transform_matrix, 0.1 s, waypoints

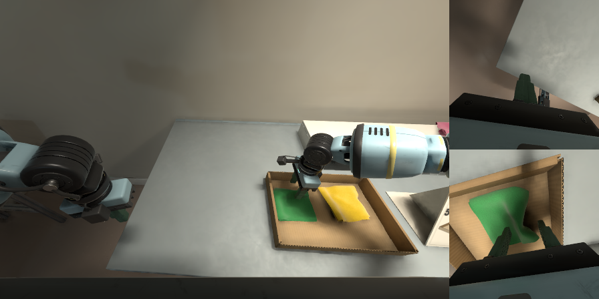R 473 -266 51, 0 0 -100, 100 -5 0, 56. L 322 258 171, 0 0 -100, 22 -98 0, 0. Base. Head 0 46. Camera 162 0 577, 70 0 -72, 0 -100 0
right matrix: 0.053 0.999 -0.002 0.473 0.999 -0.053 -0.001 -0.266 -0.001 -0.002 -1.000 0.051; gripper: 0.056
left matrix: 0.975 0.221 -0.005 0.322 0.221 -0.975 0.002 0.258 -0.004 -0.003 -1.000 0.171; gripper: 0.000
base: 0.000 0.000 0.000
head: -0.001 0.798

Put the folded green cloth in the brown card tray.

right matrix: 0.055 0.998 -0.002 0.473 0.998 -0.055 -0.002 -0.266 -0.002 -0.002 -1.000 0.055
left matrix: 0.975 0.221 -0.004 0.322 0.221 -0.975 0.002 0.257 -0.004 -0.003 -1.000 0.171
head: -0.008 0.800
